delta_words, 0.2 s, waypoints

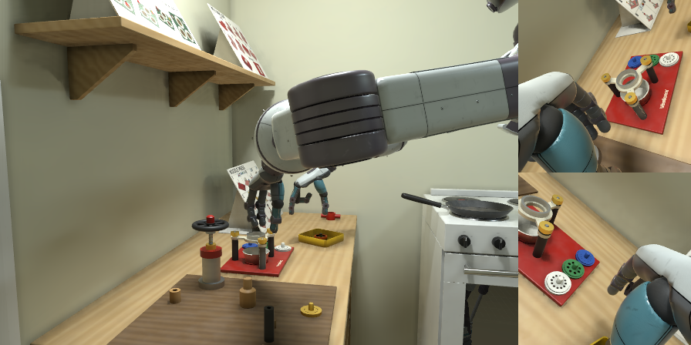R 176 321 1526, 0 100 0, -100 0 6, 68, tips 22 -2 153, 22 118 155, 9 54 93. L 18 268 1114, 0 100 0, 52 0 -85, 49, tips 21 -23 153, 30 -93 155, 6 -93 154. Base. Camera 457, 0 12 99, 100 1 0

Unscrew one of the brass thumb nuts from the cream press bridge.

R left 22 up 15 near 29 ccw 2 close 8t500506500i500494500m500500501 L down 1 near 1 open 1t500500500i500501500m500501500 B500500500
